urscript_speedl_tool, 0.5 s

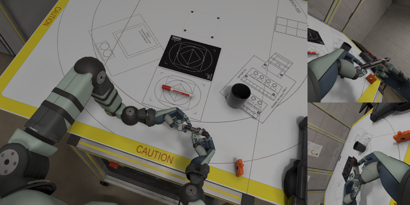R 147 772 308, -26 -11 96, 82 49 28, 17, tips 12 19 104, 13 60 105, 5 37 62, -8 34 56. L 114 810 346, 74 2 -67, -67 1 -74, 6, tips 13 -25 104, 13 -50 106, 5 -38 54, -9 -36 47. Camera 944, 0 88 48, 100 0 0

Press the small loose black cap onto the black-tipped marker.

speedl(in_tool([0.000, 0.000, 0.000, 0.00, 0.00, 0.00]), a=5) # right
rq_move(234) # right
set_thumb([0.000, 0.012, 0.000]) # right
set_index([0.000, -0.014, 0.000]) # right
set_middle([0.000, 0.000, 0.000]) # right
set_ring([0.000, 0.000, 0.000]) # right
speedl(in_tool([0.000, 0.000, 0.000, 0.00, 0.00, 0.00]), a=5) # left
rq_move(255) # left
set_thumb([0.000, 0.000, 0.000]) # left
set_index([0.000, 0.000, 0.000]) # left
set_middle([0.000, 0.000, 0.000]) # left
set_ring([0.000, 0.000, 0.000]) # left
